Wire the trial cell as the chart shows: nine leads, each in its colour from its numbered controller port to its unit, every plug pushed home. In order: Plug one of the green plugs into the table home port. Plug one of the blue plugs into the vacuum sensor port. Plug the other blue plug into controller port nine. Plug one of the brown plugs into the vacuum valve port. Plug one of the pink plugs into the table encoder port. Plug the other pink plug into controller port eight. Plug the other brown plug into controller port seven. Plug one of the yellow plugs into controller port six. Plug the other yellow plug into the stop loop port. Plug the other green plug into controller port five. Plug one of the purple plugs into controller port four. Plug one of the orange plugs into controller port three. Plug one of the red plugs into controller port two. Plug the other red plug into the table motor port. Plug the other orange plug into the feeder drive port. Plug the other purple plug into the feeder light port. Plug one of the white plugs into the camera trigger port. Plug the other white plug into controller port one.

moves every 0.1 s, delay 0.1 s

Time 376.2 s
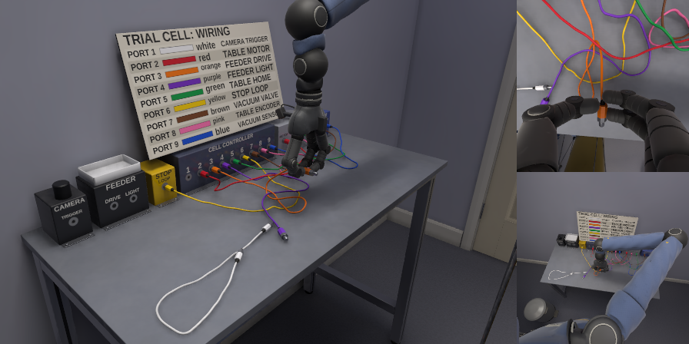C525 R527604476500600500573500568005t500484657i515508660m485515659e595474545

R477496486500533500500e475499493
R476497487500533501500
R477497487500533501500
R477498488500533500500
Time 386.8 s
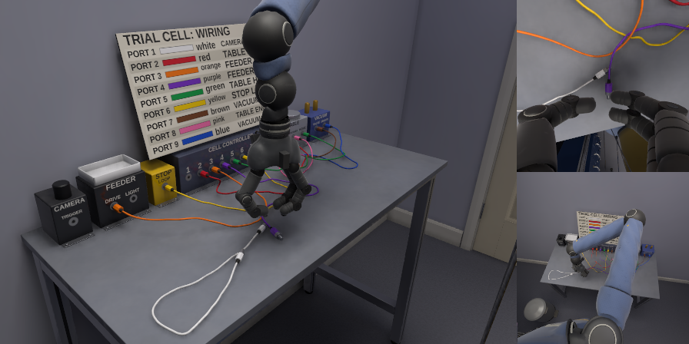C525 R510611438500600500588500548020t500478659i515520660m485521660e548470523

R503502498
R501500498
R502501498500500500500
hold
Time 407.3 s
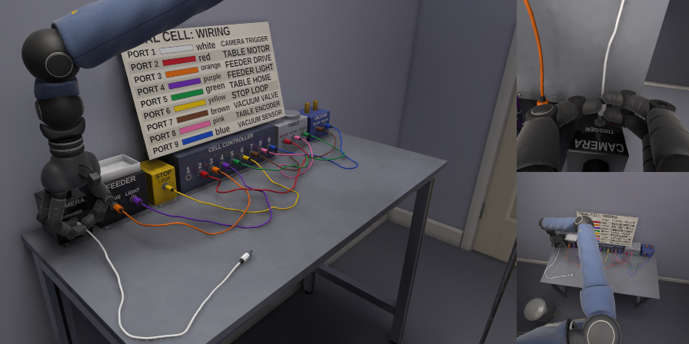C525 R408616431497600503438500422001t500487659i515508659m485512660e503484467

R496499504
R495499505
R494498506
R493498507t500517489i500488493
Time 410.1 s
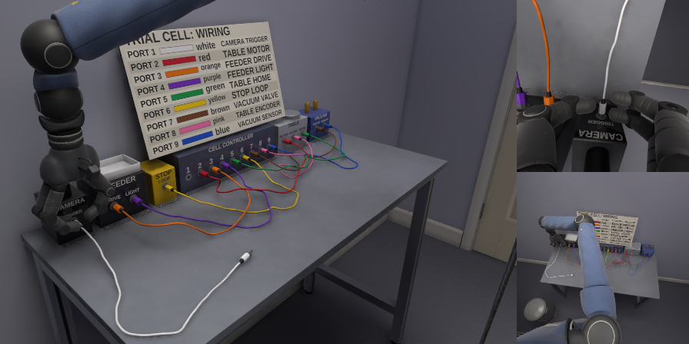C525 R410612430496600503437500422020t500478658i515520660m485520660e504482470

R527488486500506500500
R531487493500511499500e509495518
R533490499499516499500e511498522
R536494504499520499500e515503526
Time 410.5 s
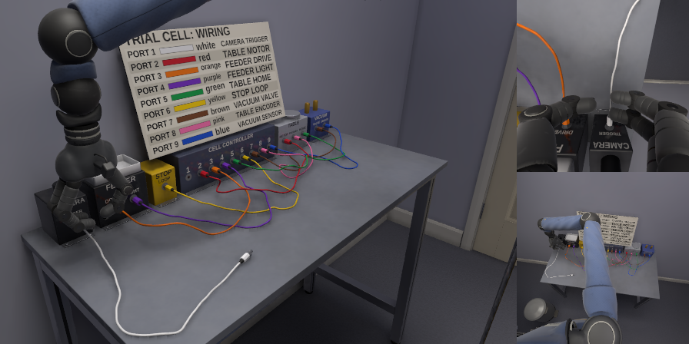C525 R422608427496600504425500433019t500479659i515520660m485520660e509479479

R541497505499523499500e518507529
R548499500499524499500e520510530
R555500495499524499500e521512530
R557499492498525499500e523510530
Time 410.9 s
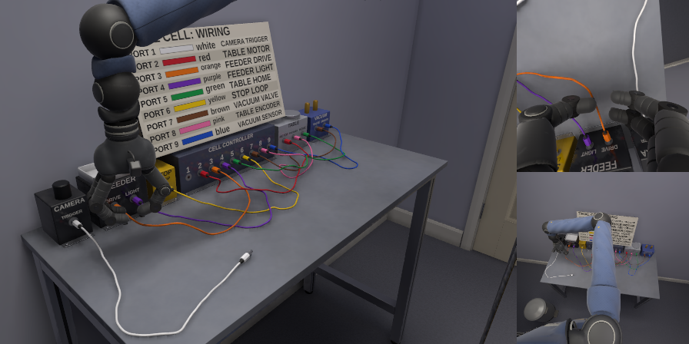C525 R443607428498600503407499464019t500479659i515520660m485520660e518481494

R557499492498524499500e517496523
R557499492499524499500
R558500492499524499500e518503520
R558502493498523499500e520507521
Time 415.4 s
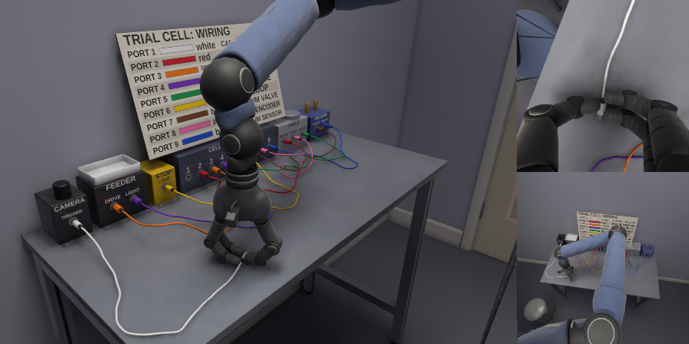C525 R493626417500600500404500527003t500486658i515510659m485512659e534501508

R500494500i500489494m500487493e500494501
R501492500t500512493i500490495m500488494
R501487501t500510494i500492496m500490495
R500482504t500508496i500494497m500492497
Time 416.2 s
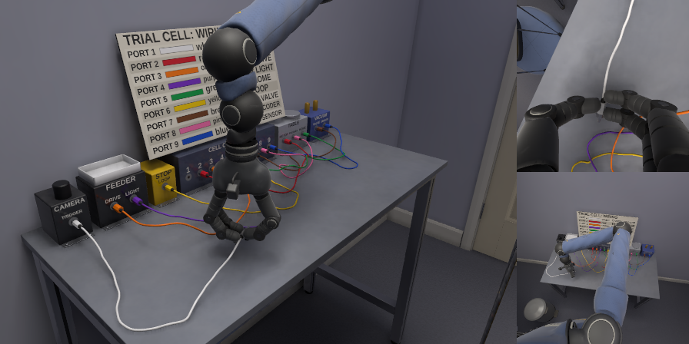C525 R492613426499600500401499516003t500486659i515510660m485511660e539491515

R492482538500470499500e522477520
R488483539500468499500t500510494i500492496e520478517
R484485539501468499500t500511494m500490495
R482487539501468499500i500491495
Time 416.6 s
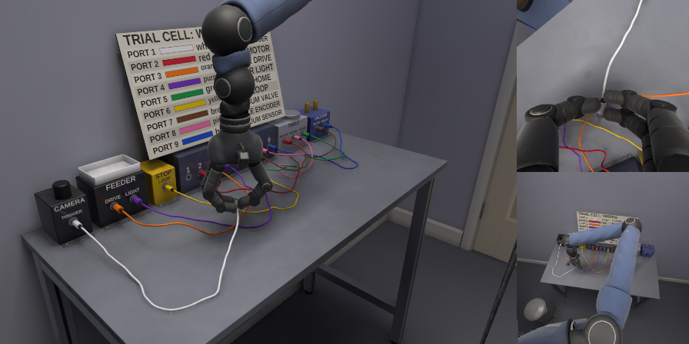C525 R487606444500600500405500468002t500486659i515510660m485511661e548481523

R481491539501468499500t500512493m500489494
R481494540502469498500e506486505
R481498539505476495500i500490495m500488494e492488495
R482503538508485492500t500513492i500490494e478489484
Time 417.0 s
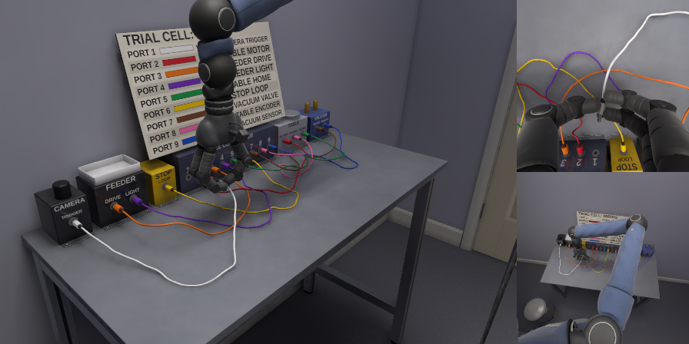C525 R478604462503600503428505431002t500486659i515510660m485511661e549475524

R482510534509493492500e469485476
R482516531509498492500t500514491i500489494m500487493e464491470
R484519526508500494500
R486519520506500496500t500515490i500488493m500486492
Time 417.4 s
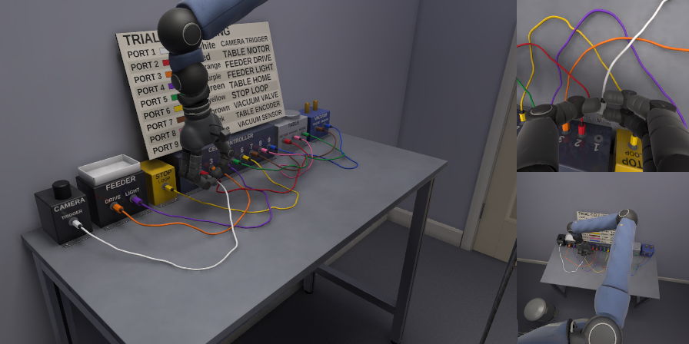C525 R471611477515598515434521428002t500486659i515509660m485511661e537472514

R487513516504500498500
R488506512
R491501507t500517490m500485492
R493500505t500517489i500487492m500485491
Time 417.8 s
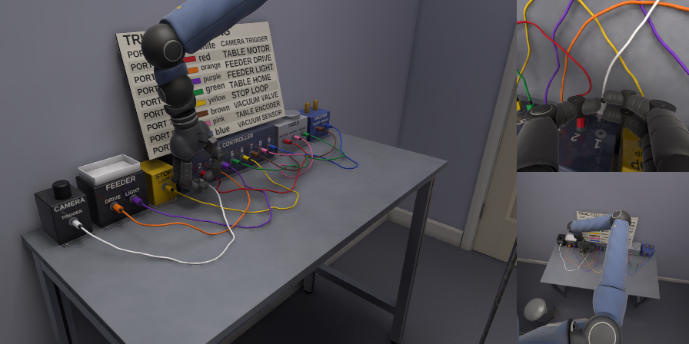C525 R465615483517597518435524428002t500486659i515509660m485511661e533475510

R495499503
R497499502
R499499501
R500499500
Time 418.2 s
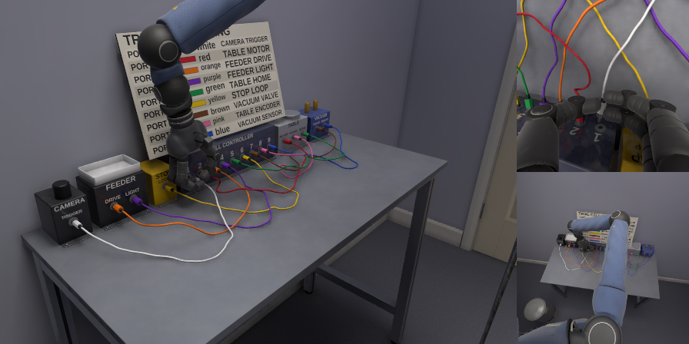C525 R463616485517597518435525428002t500486659i515509660m485511661e532475510

R500498499
hold
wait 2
R500499500500497500500
R499499501499491499500
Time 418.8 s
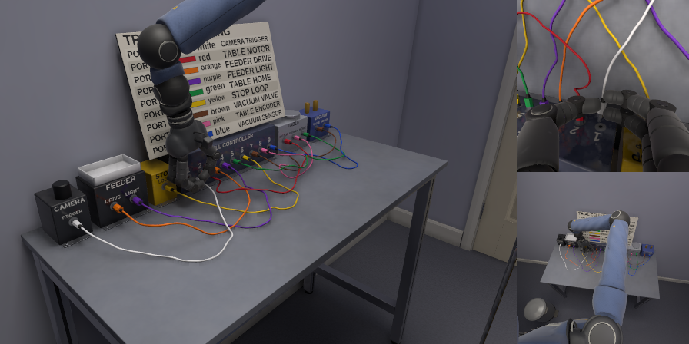C525 R463615485516597518435524428002t500486659i515509660m485511661e532475510

R498499502499490499500e497498497
R497499502500494500500
R497498502
R497498503500500500500
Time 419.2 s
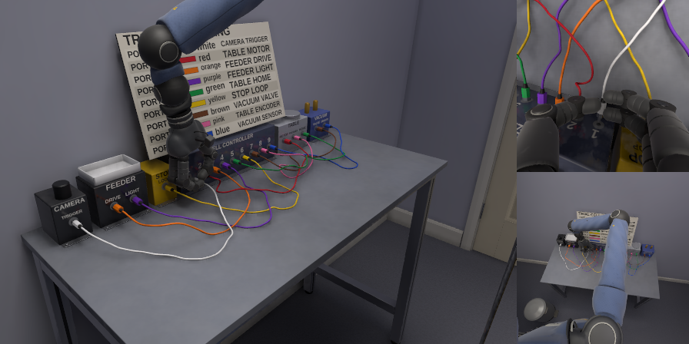C525 R462616486515597519444524421002t500486659i515509660m485511661e532474509

R496498503
R496498503
R496498502
R496498503
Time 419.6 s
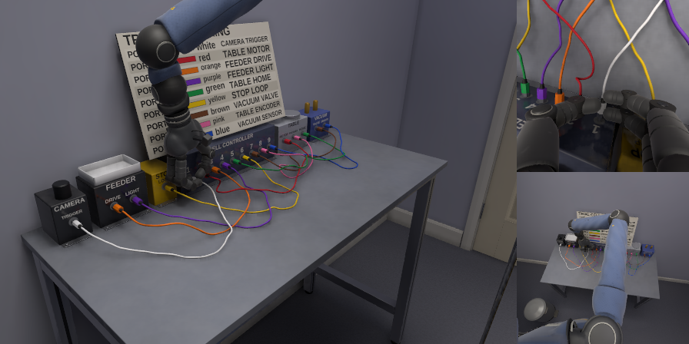C525 R460616488515597519443524421002t500486659i515509660m485511661e531474508

R495498504
R494498504
R493498505
R494498505
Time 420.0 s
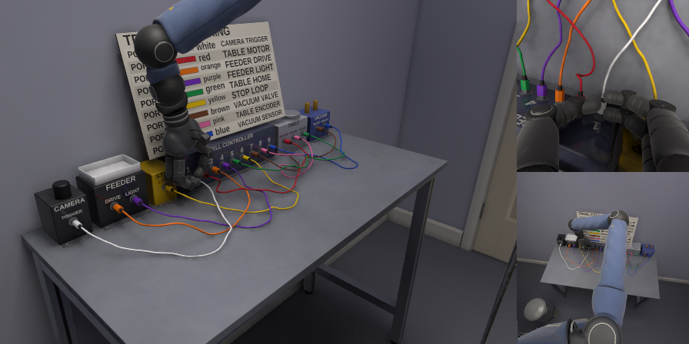C525 R459616489516597519443524421002t500486659i515510660m485511661e531475508

R493497506
R500498499
hold
hold
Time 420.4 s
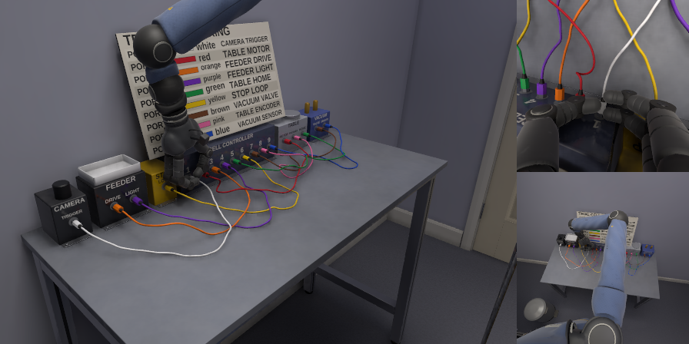C525 R459616489515597519443524421002t500486659i515510660m485511661e531475508

hold
R500498499
hold
hold
R500497499
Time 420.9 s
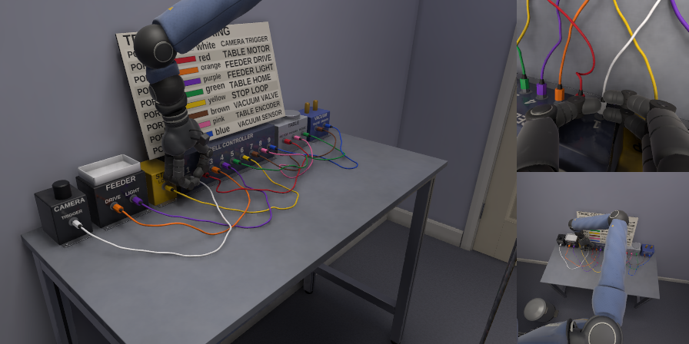C525 R459616489515597519443524421002t500486659i515510660m485511661e531475508

R500497498
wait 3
R501497498t500510493i500494495m500492494
Rt500499499i500505499m500503498
Rt500492501i500511500m500509499
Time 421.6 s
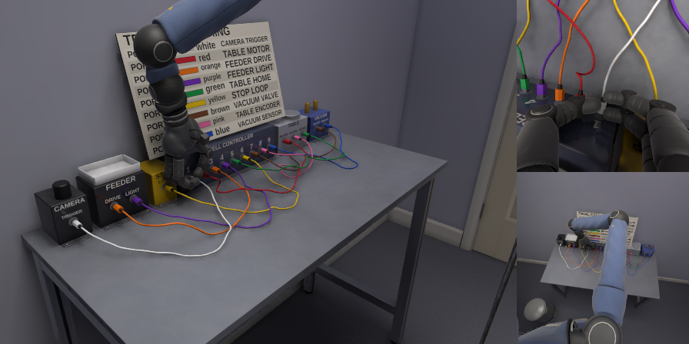C525 R459616489515597519443524421003t500486659i515510660m485512661e531474508

R502497498t500491501i500511500m500510499
R502497498t500493500
R502493497i500503500m500503500
R502489495t500500499
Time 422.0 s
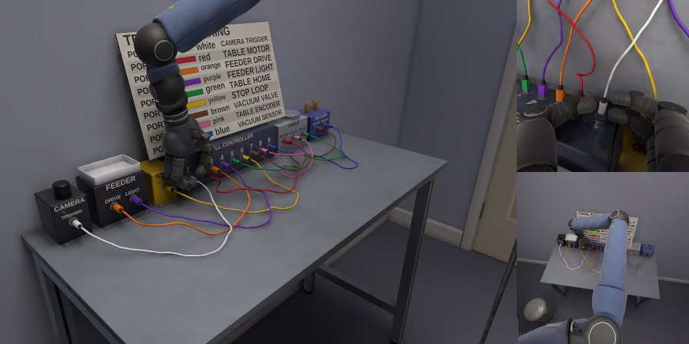C525 R459615489515597519443524421021t500478659i515521660m485521660e531474509

R505485492
R510481489
R516468484499500501500
R522455480498500501500e518474514
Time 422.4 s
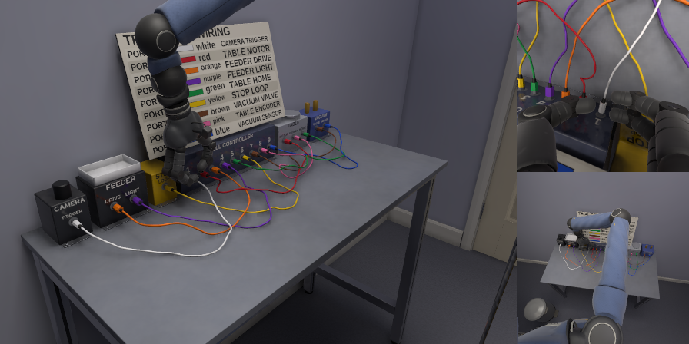C525 R462608485515597519443524421021t500478659i515521660m485521660e535468512

R523448481497500502500e523471517
R521451482495500503500e527472518
R522464481493501504500e527471516
R525477478493501504500e527478516
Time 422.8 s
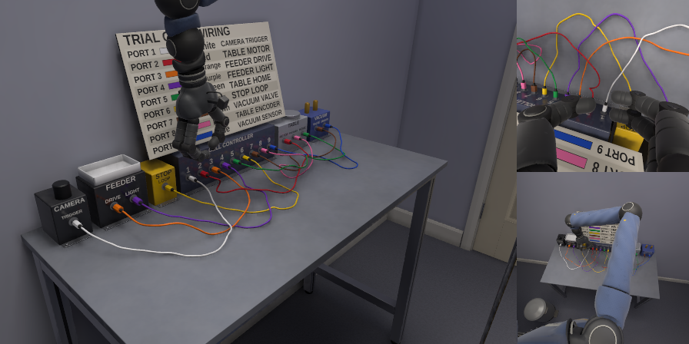C525 R472587477509599513443516420021t500478659i515521660m485521660e547454520

R529488474493500504500e527493518
R532497472493500504500e528505520
R529499475494500504500e524508517
R523499480495500503500e519506513
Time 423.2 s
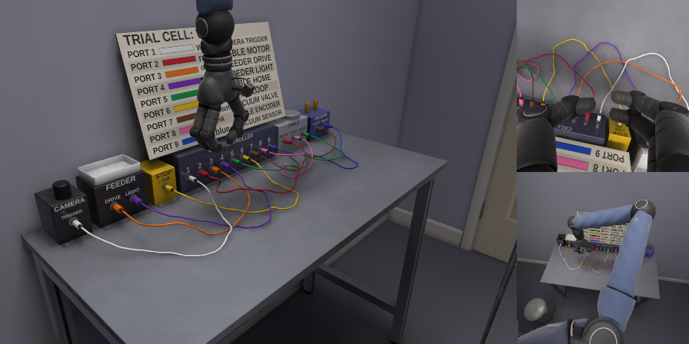C525 R485583466502600504441505419021t500478659i515521660m485521660e558452527

R514499486
R507499492498500500500
R503499496
hold
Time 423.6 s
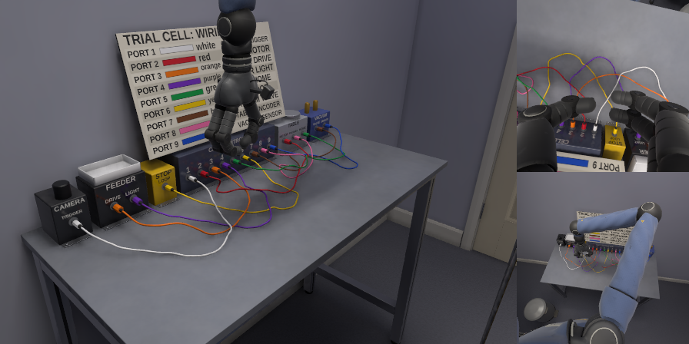C525 R490583461500600501441500419021t500478659i515521660m485521660e561453529

hold
hold
hold
hold
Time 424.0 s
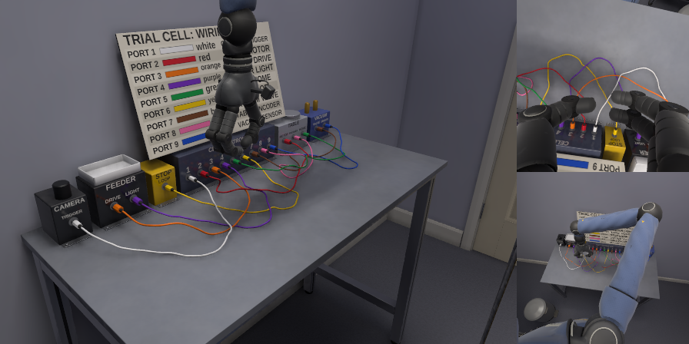C525 R490583461500600500441500419021t500478659i515521660m485521660e561453529

hold
hold
hold
hold
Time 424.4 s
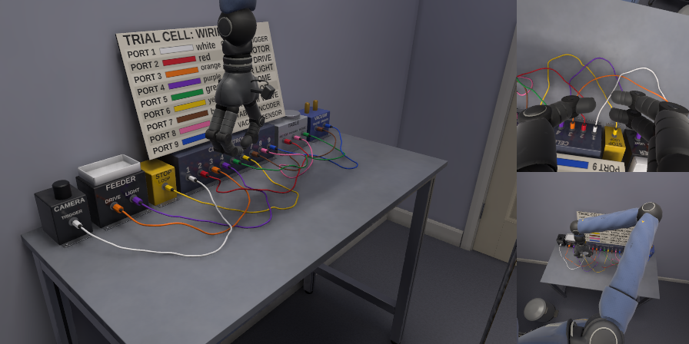C525 R490583461500600500441500419021t500478659i515521660m485521660e561453529

hold
hold
hold
hold
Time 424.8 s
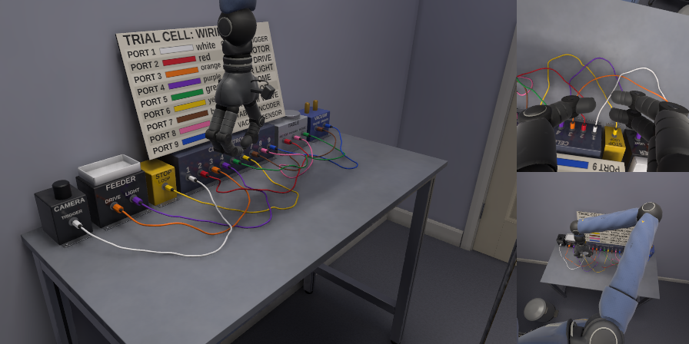C525 R490583461500600500441500419021t500478659i515521660m485521660e561453529

done
